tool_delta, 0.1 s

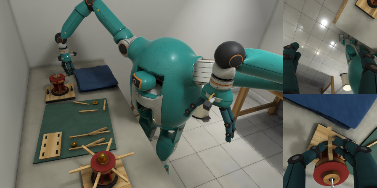R -466 659 1176, 4 100 -4, 77 -6 -63, 19, tips 0 -19 146, 12 18 147, -12 18 147. L 230 426 462, 0 100 0, -75 0 66, 126, tips 0 75 145, 12 -74 147, -12 -74 147. Base. Camera 792, 2 57 82, 100 -4 0

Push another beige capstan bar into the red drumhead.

R497506492500499495501t500500500i500500500m500501500 B500500500
